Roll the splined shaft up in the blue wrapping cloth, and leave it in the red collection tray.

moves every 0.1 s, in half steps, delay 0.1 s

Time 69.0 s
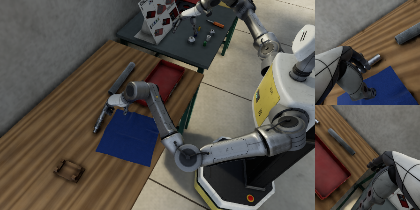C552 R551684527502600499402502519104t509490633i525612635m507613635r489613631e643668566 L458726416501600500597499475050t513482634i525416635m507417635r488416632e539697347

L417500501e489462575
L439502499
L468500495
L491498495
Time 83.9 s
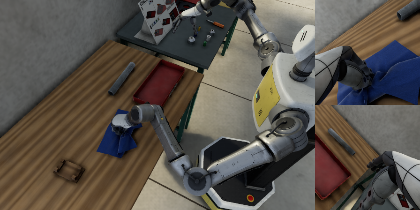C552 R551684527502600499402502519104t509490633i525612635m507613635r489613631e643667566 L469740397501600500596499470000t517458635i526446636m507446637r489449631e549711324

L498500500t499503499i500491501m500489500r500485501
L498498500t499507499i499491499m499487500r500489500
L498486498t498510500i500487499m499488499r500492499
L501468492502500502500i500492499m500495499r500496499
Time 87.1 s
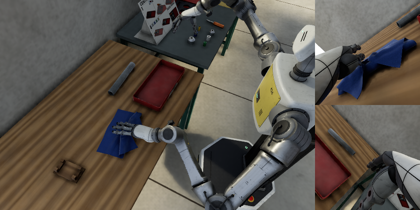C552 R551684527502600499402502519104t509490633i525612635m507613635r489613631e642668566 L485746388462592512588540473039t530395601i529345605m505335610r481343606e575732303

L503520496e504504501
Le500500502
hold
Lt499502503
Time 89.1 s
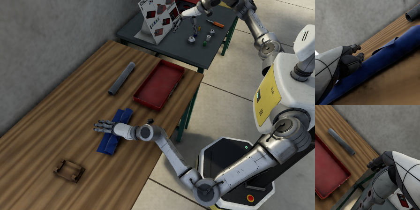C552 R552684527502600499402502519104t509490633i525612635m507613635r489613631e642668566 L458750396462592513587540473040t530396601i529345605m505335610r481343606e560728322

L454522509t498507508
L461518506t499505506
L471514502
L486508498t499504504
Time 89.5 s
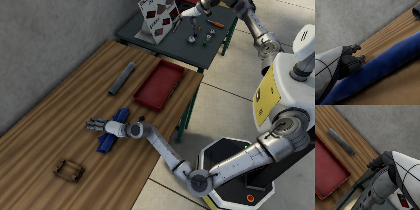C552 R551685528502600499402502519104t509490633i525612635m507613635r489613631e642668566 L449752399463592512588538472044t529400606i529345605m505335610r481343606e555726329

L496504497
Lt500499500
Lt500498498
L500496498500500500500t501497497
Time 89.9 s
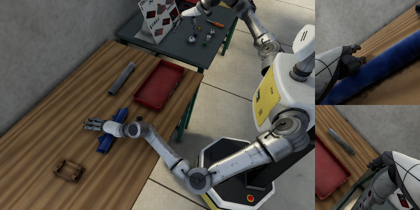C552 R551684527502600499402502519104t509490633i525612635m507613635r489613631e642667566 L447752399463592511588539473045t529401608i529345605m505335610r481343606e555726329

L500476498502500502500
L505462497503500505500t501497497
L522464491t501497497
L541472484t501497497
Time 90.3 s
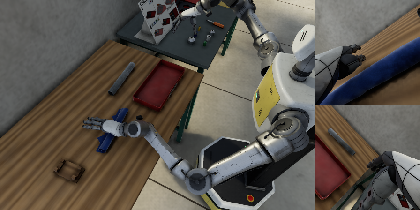C552 R551684527502600499402502519104t509490633i525612635m507613635r489613631e643667566 L448748399461591512587541473042t530398604i529345605m505335610r481343606e556725327

L558486478500498502500
L568496478
L568502478e531514456
L560506479
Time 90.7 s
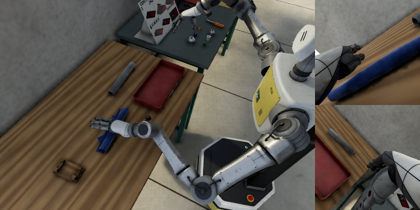C552 R551684527502600499402502519104t509490633i525612635m507613635r489613631e643667566 L462745394460591512587542474039t530395601i529345605m505335610r481343606e563729317

L539516486
L517524493
L507518497
L503506496
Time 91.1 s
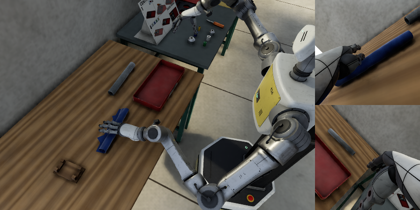C552 R551684527502600499402502519104t509490633i525612635m507613635r489613631e642667566 L468749393460591512587542474038t531394599i529345605m505335610r481343606e566732314

hold
Lt499503503
L498502498
L494506501t499504504
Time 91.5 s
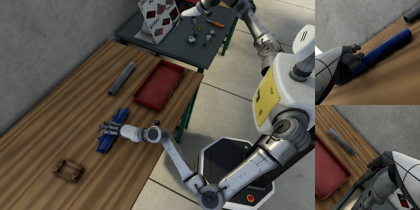C552 R551684527502600499402502519104t509490633i525612635m507613635r489613631e642667566 L468749392460591512587542474037t531393598i529345605m505335610r481343606e567732314

L488508502t499504505
L479508505t499505506
L472510508t498506508
L464510511t498507509
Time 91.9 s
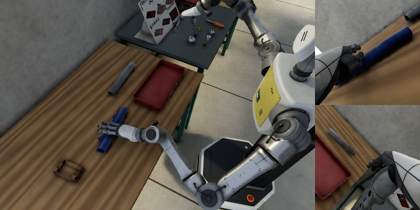C552 R551684527502600499402502519104t509490633i525612635m507613635r489613631e642668566 L464750393460591512587542474036t531392596i529345605m505335610r481343606e565732317

L458510512t498508511
L456512511t497510511
L454514511t497510511
L454512511t498508509
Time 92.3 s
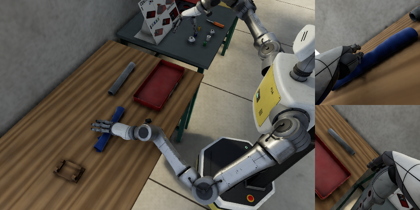C552 R551684527502600499402502519104t509490633i525612635m507613635r489613631e642668566 L455750396460591512587542474037t531393598i529345605m505335610r481343606e559729324

L456514511500500498500t498508509
L456512509t498508509
L456510509t497510510
L463510506t498509509
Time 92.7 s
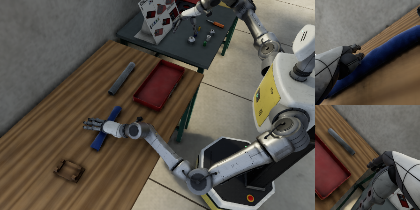C552 R551684528502600499402502519104t509490633i525612635m507613635r489613631e642668566 L445751400461591513587541473039t530395601i529345605m505335610r481343606e554726332

L473512504t498508508
L484516500
Lt499506506
Lt499505505
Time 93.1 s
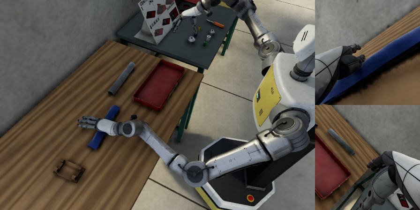C552 R552684527502600499402502519104t509490633i525612635m507613635r489613631e642668566 L440751401461591513587541474042t530398604i529345605m505335610r481343606e552724336

Lt499504505
Lt499504505
L500492498
L501474496t499503503
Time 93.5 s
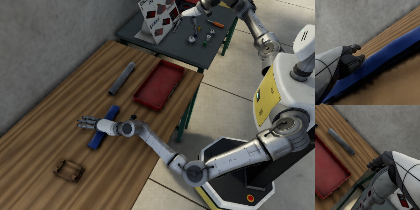C552 R551684527502600499402502519104t509490633i525612635m507613635r489613631e642668566 L440751401461591512587541474042t530398604i529345605m505335610r481343606e552724336

L502458500498502498500t500500499
L507448505497502491500t501496495
L508446511495504483500t501495495
L504450517492506474500
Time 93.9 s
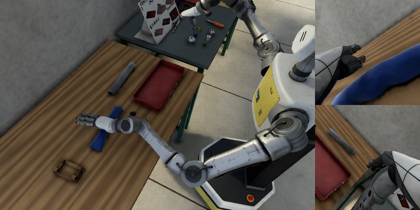C552 R551684527502600499402502519104t509490633i525612635m507613635r489613631e643667566 L440742402465593511589536472042t530398604i529345605m505335610r481343606e548716335

L505452519488508470500
L509456518489508468500
L521462511489508468500
L532474503490506472500
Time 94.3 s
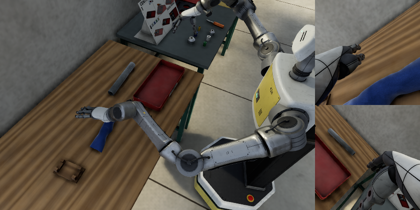C552 R551684527502600499402502519104t509490633i525612635m507613635r489613631e643667566 L442734406488599504593513465040t530396601i529345605m505335610r481343606e541701342

L529484496493502481500
L515492494496500489500
hold
hold
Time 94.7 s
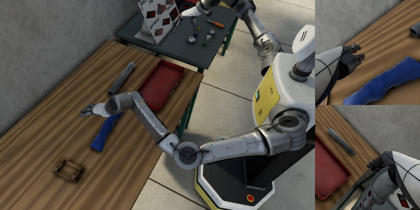C552 R551684527502600499402502519104t509490633i525612635m507613635r489613631e643667566 L447731406500600500593499463039t530395601i529345605m505335610r481343606e540698343

hold
L502498498
hold
L500500498
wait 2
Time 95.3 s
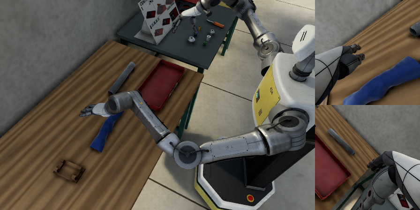C552 R551684527502600499402502519104t509490633i525612635m507613635r489613631e643667566 L447731406501600499593499463039t530395601i529345605m505335610r481343606e540698343

hold
Lt499502502i500502502
Lt495522520i499511512m500507507r501502501
Lt487558534i498522520m501521516r503509509
Lt482594531i497531524m502538522r506526519
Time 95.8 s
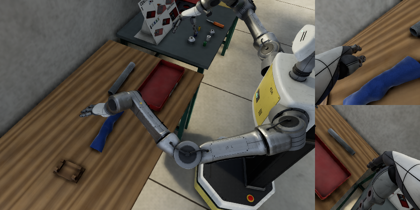C552 R551684527502600499402502519104t509490633i525612635m507613635r489613631e643667566 L447731406501600499593499463059t522430627i528360620m505349622r483351614e540698343

Lt484593514i497530519m502538516r506530518
Lm501531509r505531514
Lt496530495i499511505m500517503r502518506
Lr501510503
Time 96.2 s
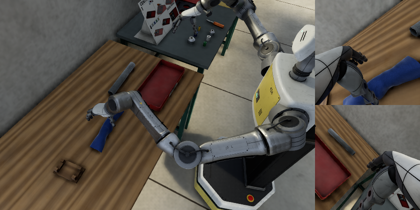C552 R551684527502600499402502519104t509490633i525612635m507613635r489613631e643667566 L447731406501600499593499463104t509508634i525386634m507386635r489385631e540698343

hold
L502506498t501496500i500506501m500504500r500505500
L504520499t501492501i500508500m500507500r500507500e502506502
L506532499502498500500t502489501i500509500m500510500r500509500
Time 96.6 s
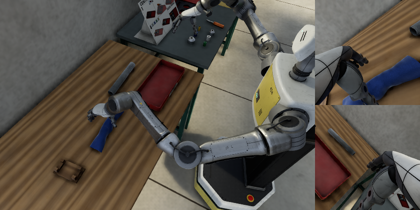C552 R551684527502600499402502519104t509490633i525612635m507613635r489613631e643667566 L447734406501600499593499463097t509505634i525394637m507391635r489391632e540698343

L507534497t502490500m500511500r500510500
L508532499t502490500i500505499m500511500r500511500
L508528499t502491500i500507500m500511500r500511500
L506522499t502490500i500510500m500511500r500511500
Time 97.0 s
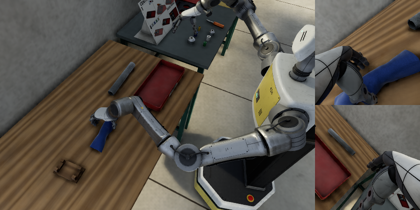C552 R551684527502600499402502519104t509490633i525612635m507613635r489613631e643667566 L449742406501600500593500464070t512492634i525404636m507406635r489406632e541703342

L504510499t502490500i500511500m500511500r500511500
Lt500497500i500510500m500505500r500505500
Lt500497500i500504500m500504500r500504500
Lt500501500m500501500r500503500
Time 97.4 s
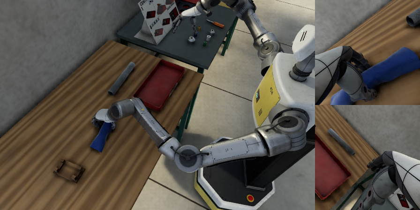C552 R551684527502600499402502519104t509490633i525612635m507613635r489613631e643667566 L449742406500600500593500464056t513485634i525414636m506414635r489413632e542704342

Lt500491499i500504499m500503499r500505500
L503500494t501479497i499512499m500507499r500505500
L503502494t503466492i499519497m500511498r500504500
Lt503466490i499521496m500513498r500505500
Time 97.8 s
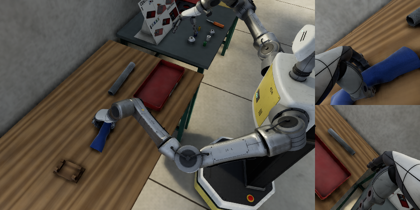C552 R551684527502600499402502519104t509490633i525612635m507613635r489613631e643667566 L449742406500600500593500464030t516469632i524424635m506421634r489419632e542704341

Lt502473490i499518495m500512498r500507500
L502500498t502474490i499519495m500512498r500508500
Lt502473490r500507500
Lt502472489i498520495m499512497r500507499
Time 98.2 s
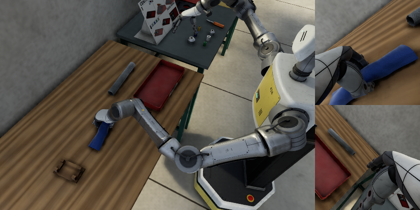C552 R551684527502600499402502519104t509490633i525612635m507613635r489613631e643667566 L449743406500600500593500464027t516468633i525425635m507425635r489424632e542704341

L503500496500500500500t503470489i498520495m499513497r500507499
Lt503469488i498520494r500508498
Lt503468488i498521494m500513497
Lt503467487m500514496r500508498
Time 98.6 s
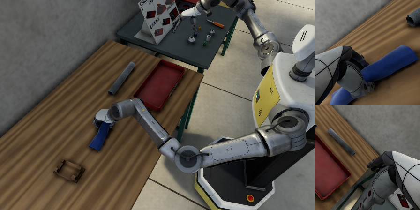C552 R551684527502600499402502519104t509490633i525612635m507613635r489613631e643667566 L449742406500600500593500464026t515469633i524427635m507426635r489426632e542704341

Lt503467487
Lt504466487i499521494r500507498
Lt504466486
Lt504466486
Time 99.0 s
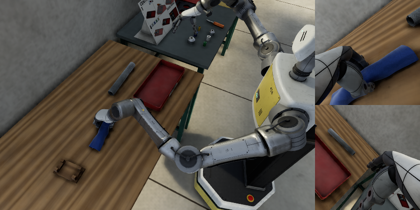C552 R551684527502600499402502519104t509490633i525612635m507613635r489613631e643667566 L449742406500600500593500464026t515470633i525428635m507427635r488427632e542704341

Lt504465486i498521493m499513496
Lt504465486
Lt504465486
Lt504465486
Lt504465486
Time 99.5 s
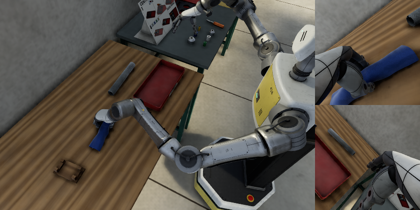C552 R551684527502600499402502519104t509490633i525612635m507613635r489613631e643667566 L449742406500600500593500464026t515470634i525428635m507427635r488427632e542704341

Lt504465486
Lt504465486m500513496
Lt504465486
Lt504465486
Lt504465486
L503486496t504465486
L503464496t504465486
L500442498t504464486m499514496
L502428498t504464485i498521493
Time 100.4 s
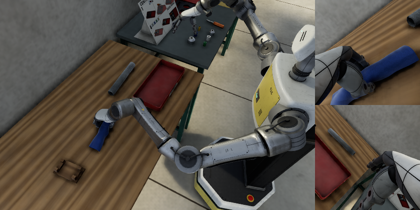C552 R551684527502600499402502519104t509490633i525612635m507613635r489613631e643667566 L449737405500600500593500464026t515470634i525428635m507428636r488427632e541701341

L502444498t504463485
L502474498t504463485
L502492498t504463485
Lt504463485i497521493m499514495
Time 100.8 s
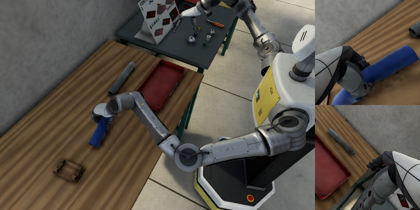C552 R551684527502600499402502519104t509490633i525612635m507613635r489613631e643667566 L449731405500600500593500464026t515471634i525429635m507428636r488427632e540698341

Lt504462485
Lt504462485
Lt504463485
L503492496t504462485
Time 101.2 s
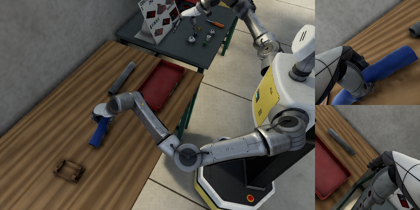C552 R551684527502600499402502519104t509490633i525612635m507613635r489613631e643667566 L449731405500600500593500464026t515471634i524429635m506428636r488428632e540698341

Lt504462485r500506498
L504492499t504462485
L504492499t504462485
Lt505462485m500514495
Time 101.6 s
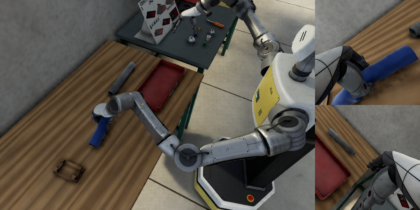C552 R551684527502600499402502519104t509490633i525612635m507613635r489613631e643667566 L449731405500600500593500464026t515471634i524429635m506428636r488428631e540698341

Lt505462485
Lt505462485
Lt505462485
Lt505462485
Lt505462485
L502490498t505462485
R504498499 L502470498t505462485
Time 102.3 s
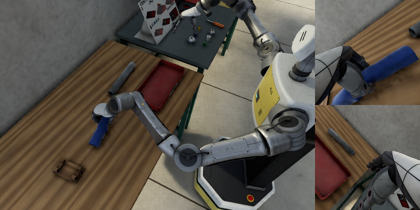C552 R551684527502600499402502519104t509490633i525612635m507613635r489613631e643667566 L449730405500600500593500464026t515471634i524429635m506429636r488428631e540698341

R504496503 L504444501t505462485
R505496507 L515430508t505462485
R507496509 L527428520t505462485e493468507
R508496513 L540438541t505462485e494472511
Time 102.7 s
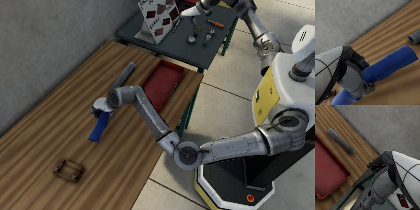C552 R551684529502600499402502519104t509490633i525612635m507613635r489613631e644667566 L452717409500600500593500464026t515471634i524429635m506429636r488429631e539692341

R505498517 L554452559500502500500t505462485
R507500519 L566472573500504500500t505462485i498521493
R507500521 L569488579500504500500t505462485
R509498524 L573496580500504498500t505461485
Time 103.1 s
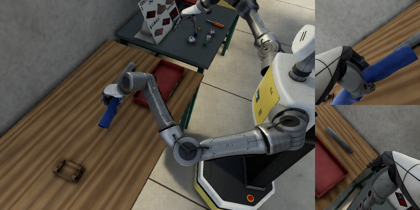C552 R552684534502600499402502519104t509490633i525612635m507613635r489613631e648666566 L465712423499600501592501462026t515471634i524429636m506429636r488429631e538692345

R509498524 L572498574498504498500t505461485i499522492
R507498523 L570498573500504500500t505461485
R506496525 L567498575500504500500t505461484
R507498523 L571498578500504498500t505460484e500502551
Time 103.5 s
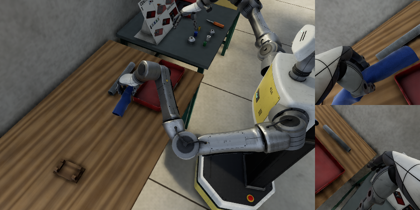C552 R553684540502600499402502519104t509490633i525612635m507613635r489613631e652665566 L480713440500600500591500459026t515472634i525430635m507429636r488429631e538695354

R507500521 L573494580500504498500t505460484e502500555
R509498522 L573492578500504500500t505460484m499514495e503500559
R509498522 L571492576500504500500t505460484e505498559
R507498519 L569492575500504498500t505460484e506496564
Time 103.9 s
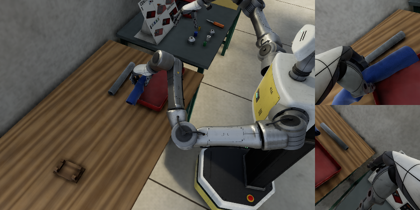C552 R554685545502600499402502519104t509490633i525612635m507613635r489613631e656664566 L495713458500600500590500457026t515472634i525430635m506429636r488429631e539695366

R507496517 L571494580500504498500t505460484e510496570
R508496515 L569498579500504500500t505460484e514498569
R506494513 L566504573500504500500t505460484e515498561
R505496507 L556516559500504500500t505460484e509490544
